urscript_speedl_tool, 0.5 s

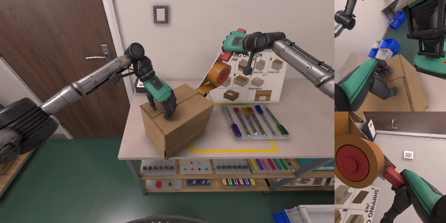R 295 278 658, 32 56 76, -89 -9 44, 49, tips 6 -25 116, 20 41 66, 5 38 66, -8 32 62, -19 31 89. L -28 390 373, 3 100 6, -78 -2 62, 44, tips 15 -17 124, 21 -76 125, 4 -76 125, -13 -77 121, -28 -79 109. Base. Head 0 45. Camera 1429, 0 72 69, 100 0 0

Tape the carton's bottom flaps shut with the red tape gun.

speedl(in_tool([-0.011, 0.015, -0.030, 0.02, -0.16, -0.08]), a=5) # right
rq_move(119) # right
set_thumb([0.000, 0.000, 0.000]) # right
set_index([0.000, 0.000, 0.000]) # right
set_middle([0.000, 0.000, 0.000]) # right
set_ring([0.000, 0.000, 0.000]) # right
set_little([0.000, 0.000, 0.000]) # right
speedl(in_tool([0.000, 0.000, 0.000, 0.00, 0.00, 0.00]), a=5) # left
rq_move(127) # left
set_thumb([0.000, 0.000, 0.000]) # left
set_index([0.000, 0.000, 0.000]) # left
set_middle([0.000, 0.000, 0.000]) # left
set_ring([0.000, 0.000, 0.000]) # left
set_little([0.000, 0.000, 0.000]) # left
set_base([0.000, 0.000, 0.000])
set_head([0.00, 0.00])
